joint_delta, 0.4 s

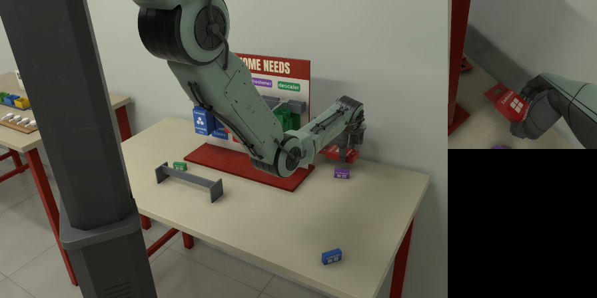R joints -27 28 65 15 -54 -20, 672 376 816, 4 9 -100, 73 68 9, 54, tips 20 17 149, 30 92 150, 8 88 150, -13 52 68. Torso joints 675. Base. Camera -78 -659 1522, 26 84 -47, 94 -34 -9

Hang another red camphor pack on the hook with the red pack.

R502499511500488501485t501517498i499492499m499492498r500500500 B500500500
